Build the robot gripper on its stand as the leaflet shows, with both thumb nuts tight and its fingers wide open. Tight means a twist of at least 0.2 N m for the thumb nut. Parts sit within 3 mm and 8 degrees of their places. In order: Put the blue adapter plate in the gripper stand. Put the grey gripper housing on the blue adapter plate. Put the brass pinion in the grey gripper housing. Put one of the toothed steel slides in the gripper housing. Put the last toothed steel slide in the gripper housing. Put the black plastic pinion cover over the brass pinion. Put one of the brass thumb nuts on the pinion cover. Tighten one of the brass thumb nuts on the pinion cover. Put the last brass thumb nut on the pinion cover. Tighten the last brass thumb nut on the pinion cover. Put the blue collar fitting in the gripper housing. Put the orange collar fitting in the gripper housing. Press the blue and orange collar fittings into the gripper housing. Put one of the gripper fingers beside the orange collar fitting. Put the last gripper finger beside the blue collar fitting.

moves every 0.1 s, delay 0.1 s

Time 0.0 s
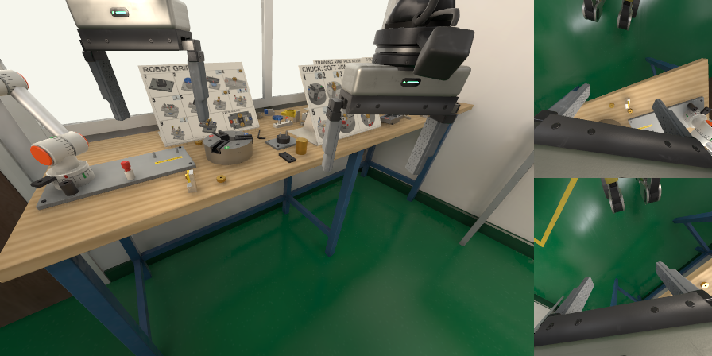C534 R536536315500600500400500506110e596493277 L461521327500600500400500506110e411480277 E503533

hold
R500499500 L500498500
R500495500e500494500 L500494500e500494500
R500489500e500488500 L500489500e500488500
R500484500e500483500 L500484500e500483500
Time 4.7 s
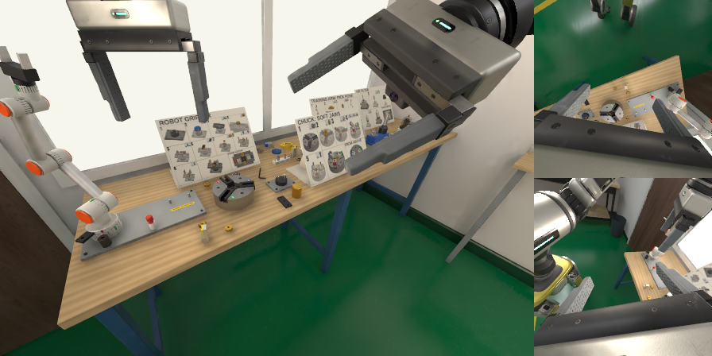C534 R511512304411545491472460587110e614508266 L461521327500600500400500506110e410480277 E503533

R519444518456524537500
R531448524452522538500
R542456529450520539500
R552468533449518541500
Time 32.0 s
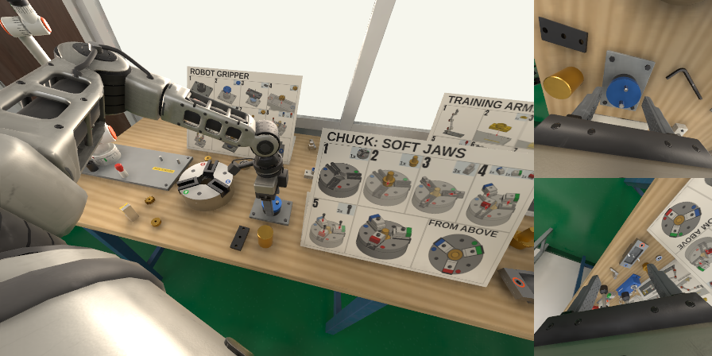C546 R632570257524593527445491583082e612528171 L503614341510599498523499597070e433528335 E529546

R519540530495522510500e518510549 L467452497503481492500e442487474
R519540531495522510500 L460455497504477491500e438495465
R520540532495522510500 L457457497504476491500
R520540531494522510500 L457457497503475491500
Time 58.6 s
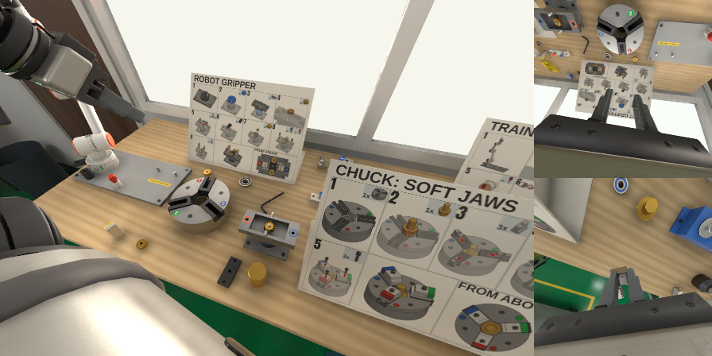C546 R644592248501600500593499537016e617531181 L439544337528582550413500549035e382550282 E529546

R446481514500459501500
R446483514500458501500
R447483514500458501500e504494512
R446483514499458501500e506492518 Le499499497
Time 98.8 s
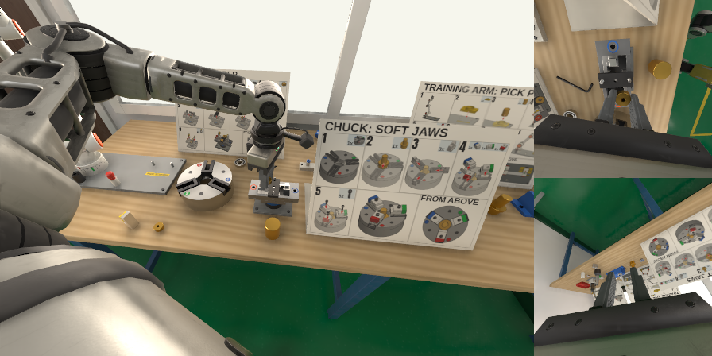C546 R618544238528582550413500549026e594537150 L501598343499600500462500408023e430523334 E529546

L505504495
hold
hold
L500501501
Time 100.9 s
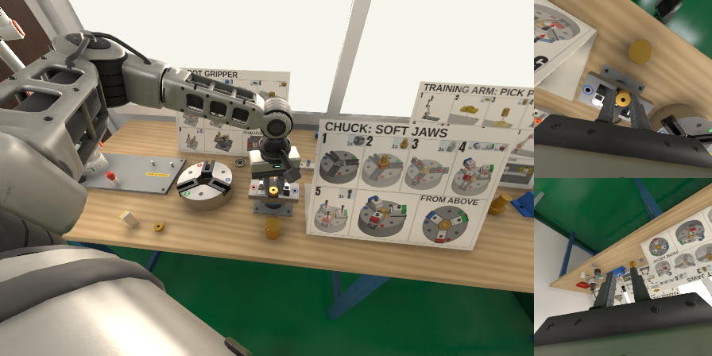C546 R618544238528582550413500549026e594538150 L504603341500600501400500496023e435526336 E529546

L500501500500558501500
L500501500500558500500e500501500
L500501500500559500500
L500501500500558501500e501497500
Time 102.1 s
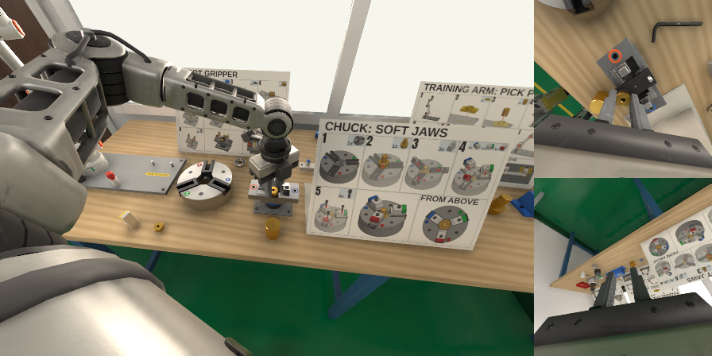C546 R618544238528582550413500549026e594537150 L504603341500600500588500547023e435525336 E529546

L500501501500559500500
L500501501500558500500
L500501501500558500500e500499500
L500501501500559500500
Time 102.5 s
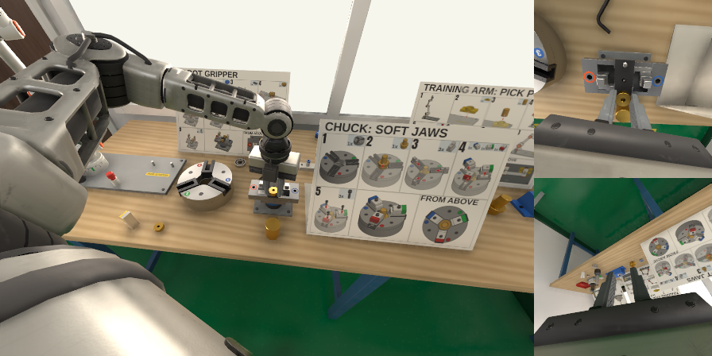C546 R618544238528582550413500549026e594537150 L503603341500600500592500461023e435526336 E529546

L500501501500554500500
L500501501500533500500e500498500
L500501501500512500500
hold
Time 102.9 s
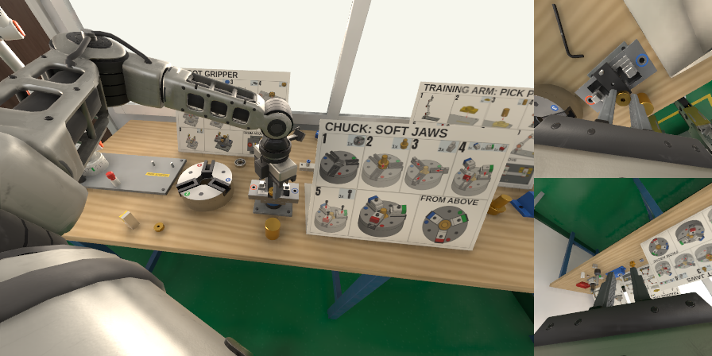C546 R618544238528582550413500549026e594537150 L503603341500600500551500414023e435526336 E529546

hold
L500501501500476500510
L500501501500452500507
L500501501500444500500e500499500
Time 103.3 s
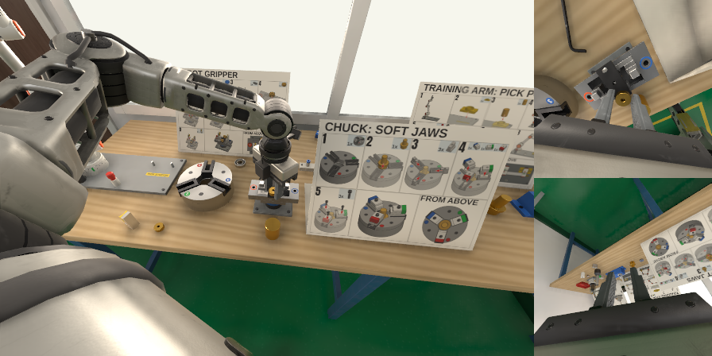C546 R618544238528582550413500549026e593537150 L503604341500600500570500428032e435526336 E529546

L501499500500444500500
L501499500501444500500
L500500500500444500500e501500500
L500500500500444500500
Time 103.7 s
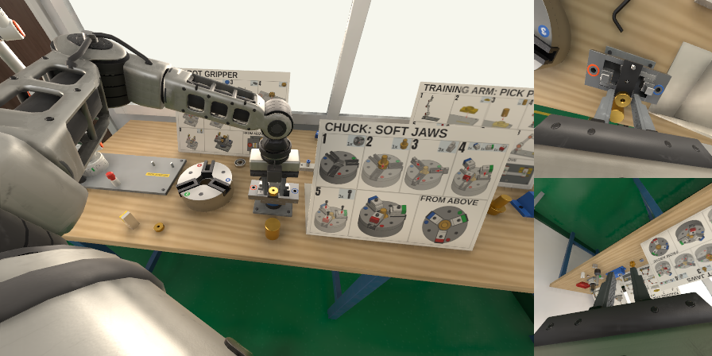C546 R618544238528582550413500549026e593537150 L504604341500600500600500506030e435526336 E529546

L500500500500444500500
L500500499500445500500e500499500
L500500500500445500500
L500500500500445500500
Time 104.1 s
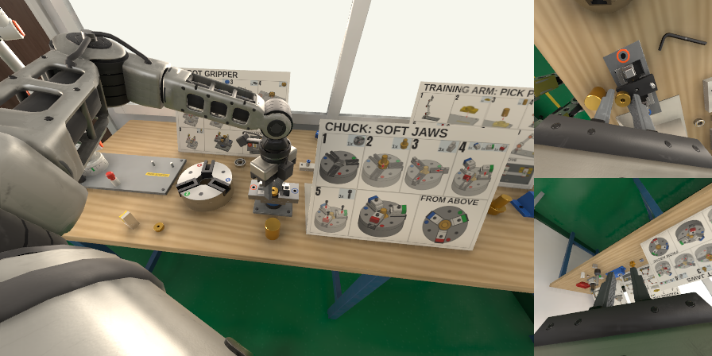C546 R618544238528582550413500549026e594537150 L504603341500600500561500579030e435526336 E529546

L500500500500444500500e500499500
L500500500500444500500
L500500500500444500500
L500500500500444500500e501499500
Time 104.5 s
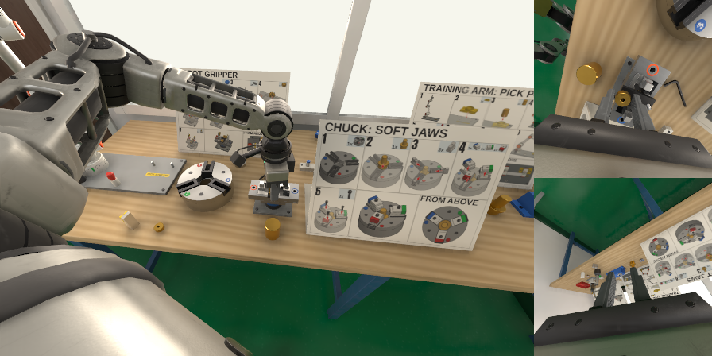C546 R618544238528582550413500549026e593537150 L504604341500600500480500598030e435526336 E529546

L500500500500445500500
L500499500500445500500
L499500500500444500500e501499500
L500500500500444500500
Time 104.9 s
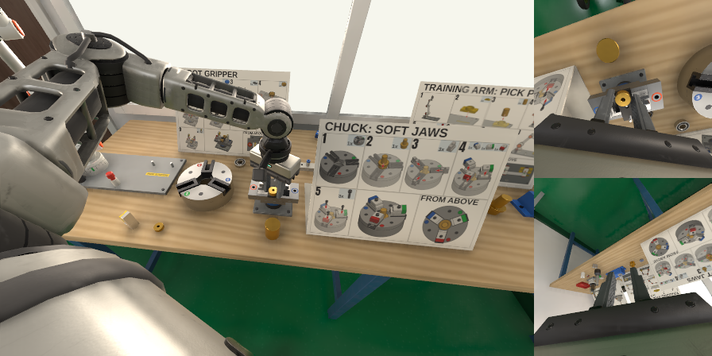C546 R618544238528582550413500549026e593537150 L503603341500600500413500549030e435526336 E529546

L501500500500445500500
L500500500500445500500
L500500500500444500500e500499500
L500500500500444500500
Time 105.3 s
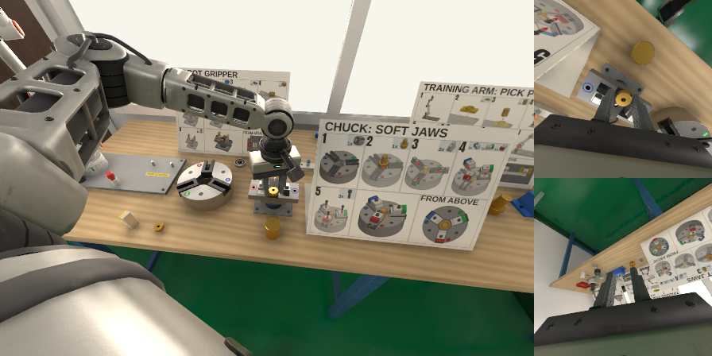C546 R618544238528582550413500549026e593537150 L504603341500600500406500467030e435526336 E529546

L500500500501445500500
L499500500500445500500e500500500
Re501502501 L500500500500448500500
L500500500500468500500
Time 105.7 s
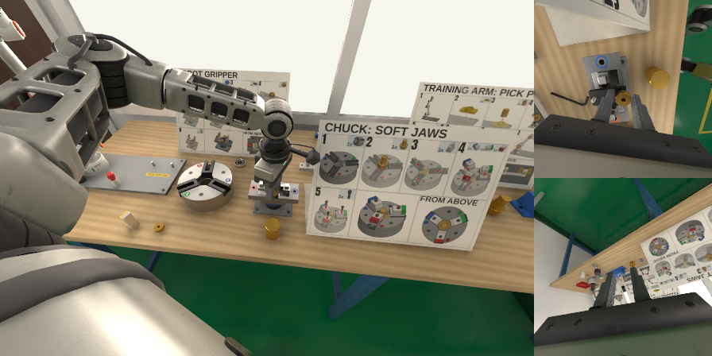C546 R618545238528582550413500549026e593538150 L503604341500600500462500408030e435527336 E529546

L500500500500489500500
hold
hold
L500501500500525500469e501497500
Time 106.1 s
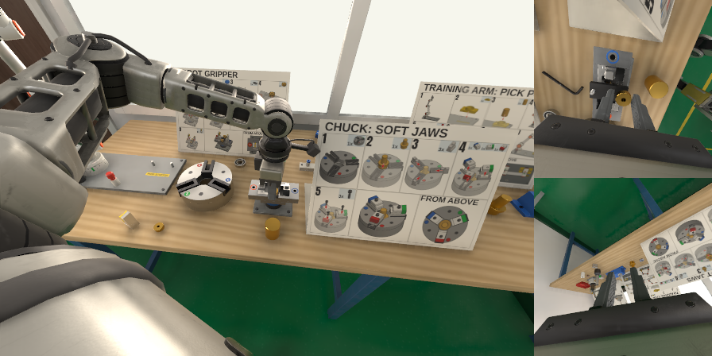C546 R618544238528582550413500549026e594538150 L503603341500600500480500402030e435526336 E529546

L500501500500549500500
L500500499500556500500
L500499500500557500500e500499500
L500499500500557500500
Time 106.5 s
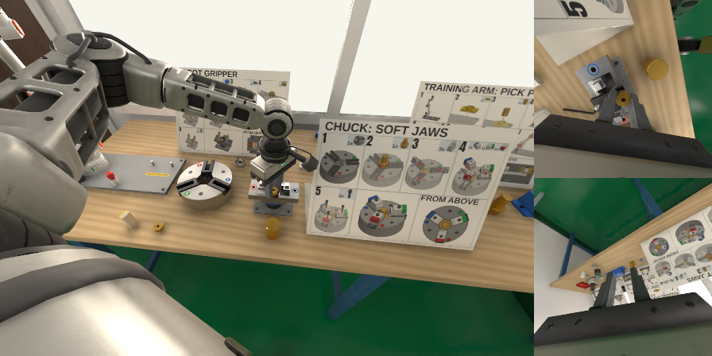C546 R618544238528582550413500549026e594538150 L503603341500600500422500437023e435526335 E529546

L501499500500557500500
L501499500499557500500e500499500
L500499500499557500500
L500500499500557500500e501498500
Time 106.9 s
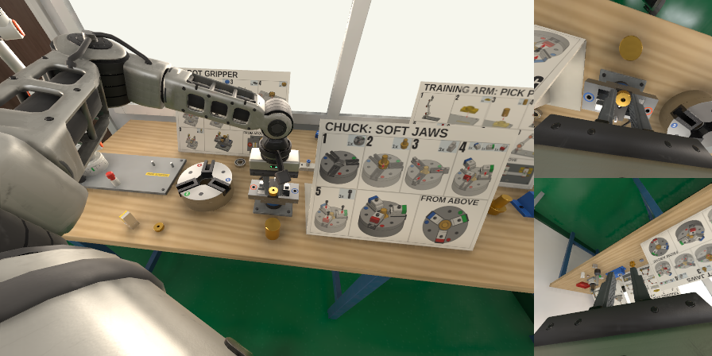C546 R618544238528582550413500549026e594538150 L503603341500600500402500519023e435526336 E529546

L500500499500557500500
L500499500500557500500
L500499500500557500500e501499500
L500499500500557500500
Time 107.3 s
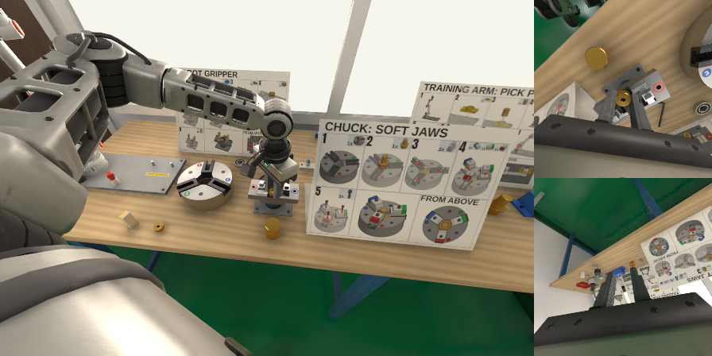C546 R618544238528582550413500549026e594538150 L503603341500600500452500588023e435526335 E529546

L500499500500557500500
L500499500500557500500e501499500
L500499500500557500500
L500500501500557500500
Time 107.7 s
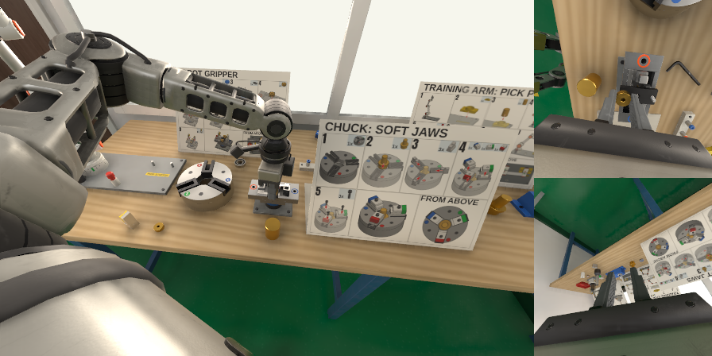C546 R618544238528582550413500549026e594538150 L503604340500600500536500593023e435526336 E529546

L500500501500557500500e500499500
L500500501500557500500
L500500501500557500500
L500500501501557500500e501498500
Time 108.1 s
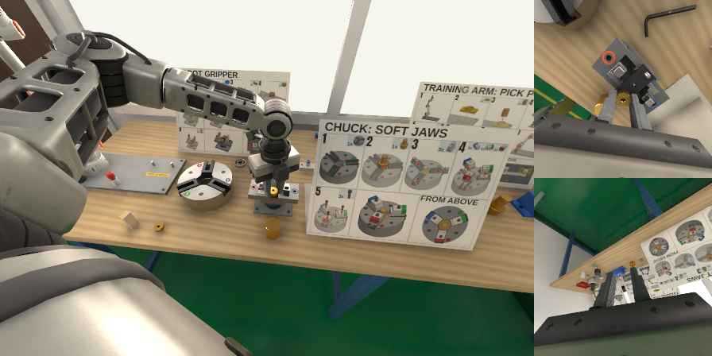C546 R618544238528582550413500549026e594538150 L503604340500600500595500532023e435526336 E529546

L500500501501557500500
L500500501500557500500
L501499501500557500500e500498500
L501500501501557500500
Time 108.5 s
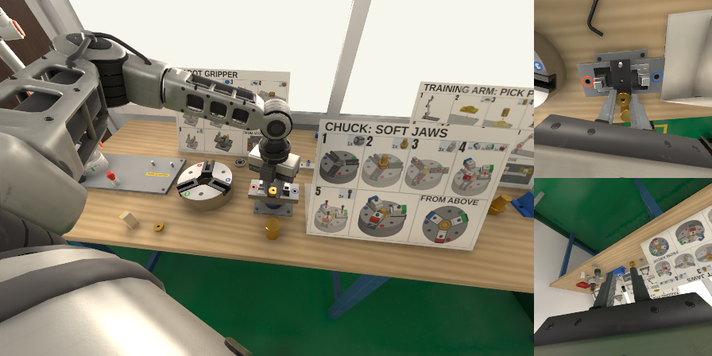C546 R618544238528582550413500549026e594538150 L503604340500600499585500448023e435526336 E529546

L501500501501553500500
L500499501500532500500
L500499501500511500500
hold
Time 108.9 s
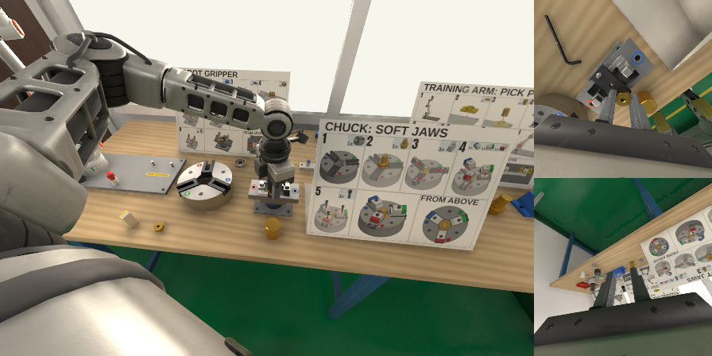C546 R618544238528582550413500549026e594538150 L503604340500600499539500408023e435526336 E529546

hold
L500500501501476500510e501497500
L500500501501451500508
L500499501500443500500
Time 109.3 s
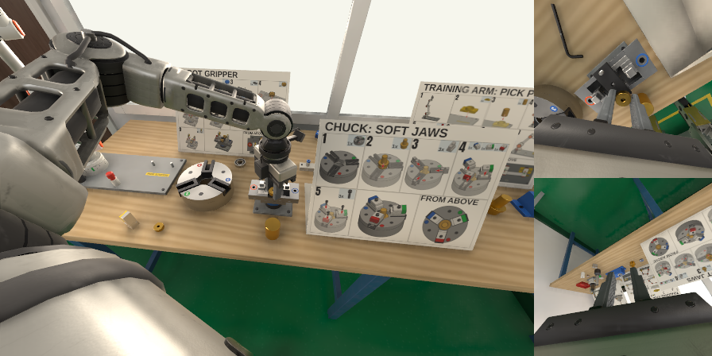C546 R618544238528582550413500549026e594538150 L503603341500600500561500420033e435526336 E529546

L500500499500443500500e500499500
L500500499500443500500
L500500499500443500500
L499501500500443501500e500498500
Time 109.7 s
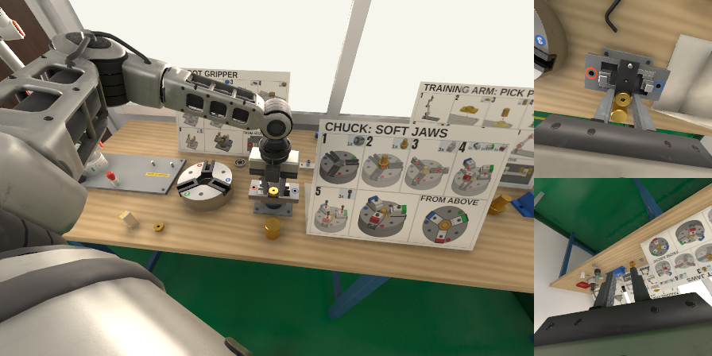C546 R618544238528582550413500549026e594538150 L503603341500600500600500496031e435526336 E529546

L500501500500443500500
L501500500500443500500
L500500500500443500500e499499500
L500500500500443500500
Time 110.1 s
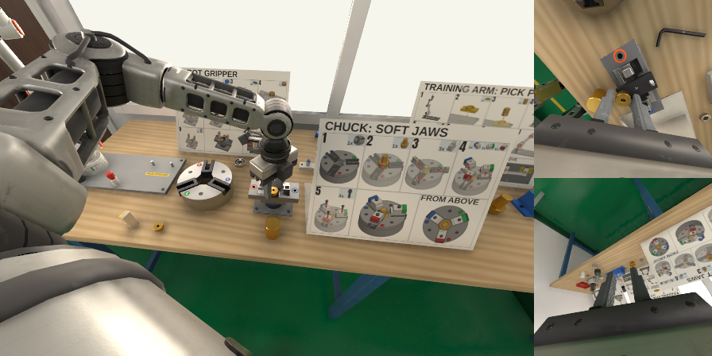C546 R618544238528582550413500549026e594538150 L503603341500600500567500574031e435526336 E529546

L500500500500444500500
L500500500500444500500e500499500
L500500500500443500500
L500500500500443500500
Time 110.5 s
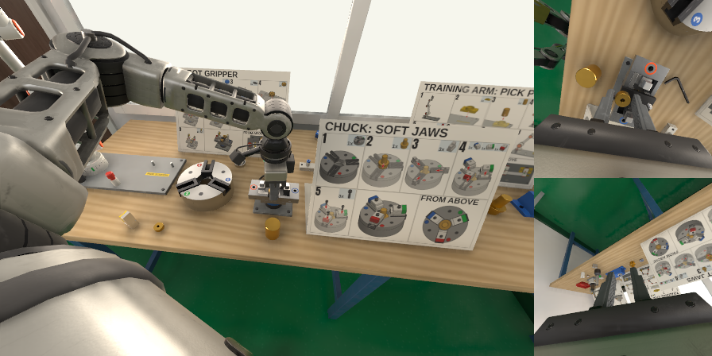C546 R618544238528582550413500549026e594538150 L504603341500600500487500599031e435526336 E529546

L500500500500443500500e500499500
L500500500500443500500
L500500500500443500500
L500500500500443500500e500499500
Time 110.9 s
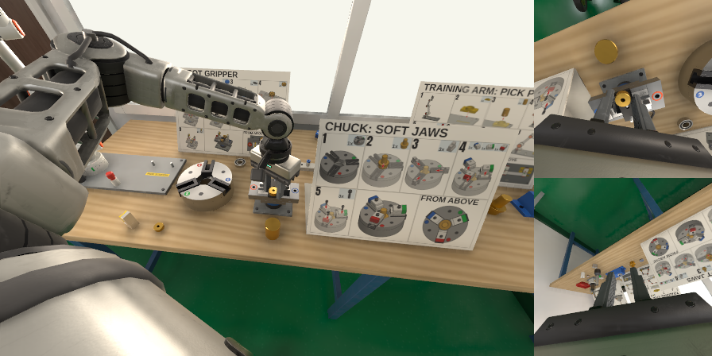C546 R618544238528582550413500549026e594538150 L503603341499600500416499553031e435526336 E529546

L500500500500443499500
L500500500500443499500
L500500500500443500500e500499500
L500500500500443500500
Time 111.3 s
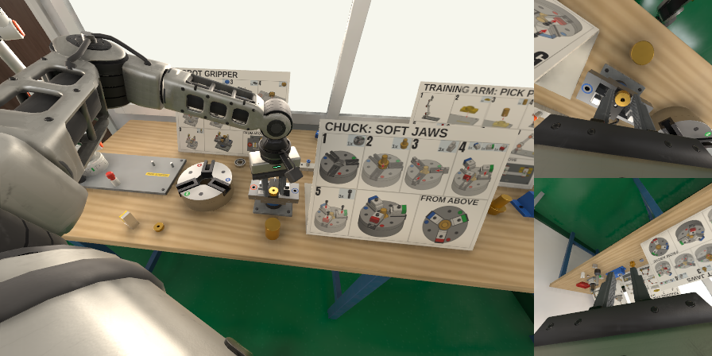C546 R618544238528582550413500549026e594538150 L503604341500600500405500469031e435526336 E529546

L500500500500443500500
L499500500500444500500e501500500
L500500500500448500500
L501500500500467500500
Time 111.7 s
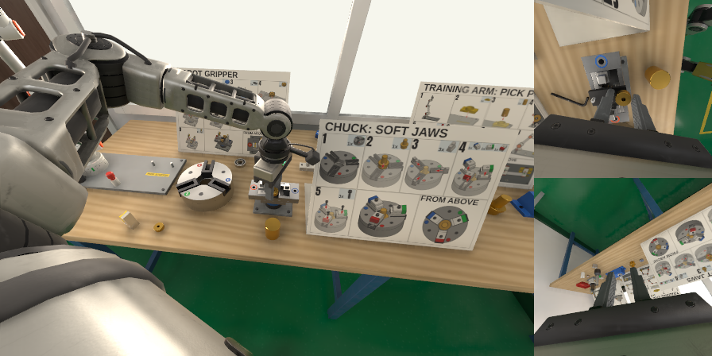C546 R618544238528582550413500549026e594538150 L503604341500600500461500408031e435526336 E529546

L500500500
hold
L500500500500500500500
L500500500
L500500500500504500469
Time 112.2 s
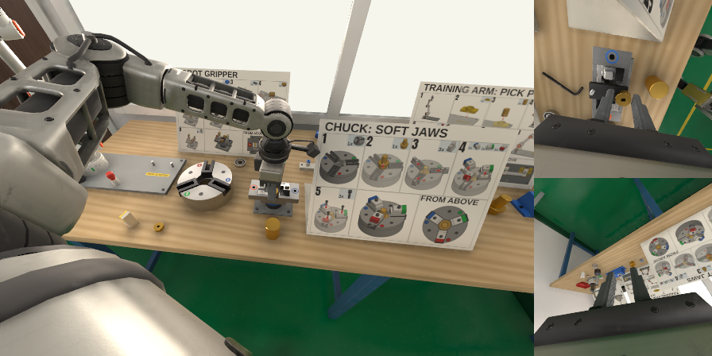C546 R618544238528582550413500549026e594538150 L503604341500600500480500402031e435526336 E529546

L500500500500524500500
L500500500500545500500e501498500
L500500500500554500500
L500500500500556500500
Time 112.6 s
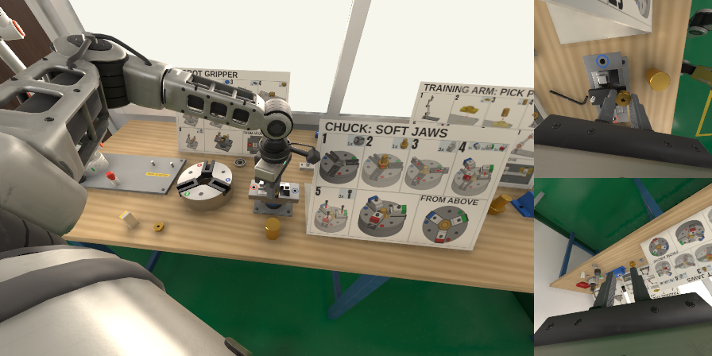C546 R618544238528582550413500549026e594538150 L504603341500600500447500415023e435526336 E529546

L500500500500557500500e500500500
L500500500500557500500
L500500500500556500500e501498500
L499500500500556500500
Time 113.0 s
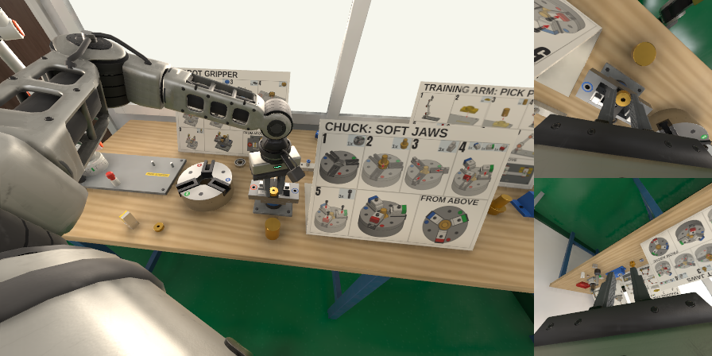C546 R618544238528582550413500549026e594538150 L504603341500600500401500486023e435526336 E529546

L499500500500556501500
L500500500500556500500e500498500
L500500500500556500500
L500500500500556501500
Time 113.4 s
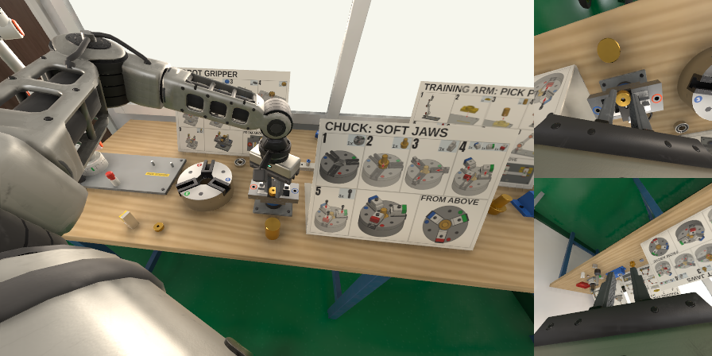C546 R618544238528582550413500549026e594538150 L503603341500600500424500565023e435526336 E529546

L500500500500556500500
L500500500500556500500e500498500
L500500500500556500500
L500500501500556500500
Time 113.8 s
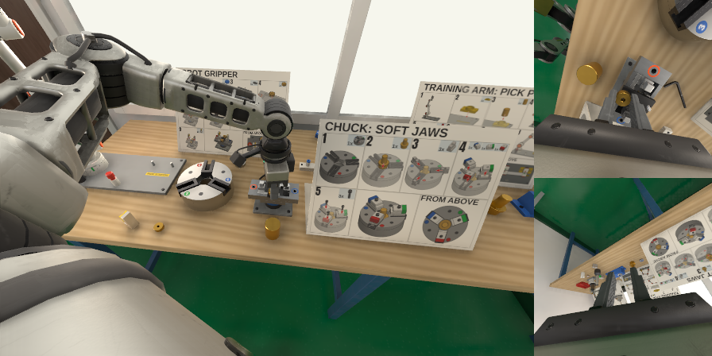C546 R618544238528582550413500549026e594538150 L503604341500600500500500600023e435526336 E529546

L500500501500556500500e500499500
L500500501500556500500
L500500501500556500500
L500500501500556500500e501498500
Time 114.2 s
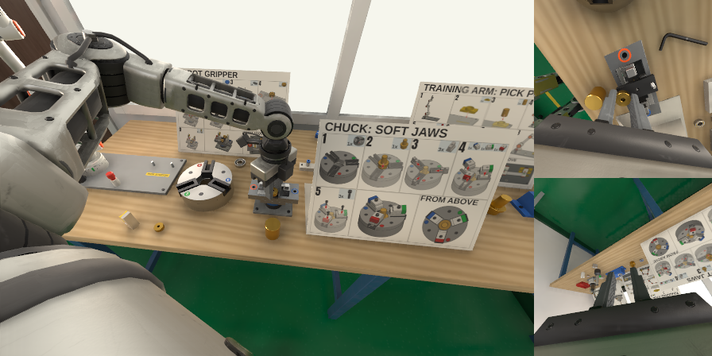C546 R618544238528582550413500549026e594538150 L503604341500600500576500565023e435526336 E529546

L500500501500557500500
L500500501500557500500
L500500501500556500500e500499500
L500500501500556500500
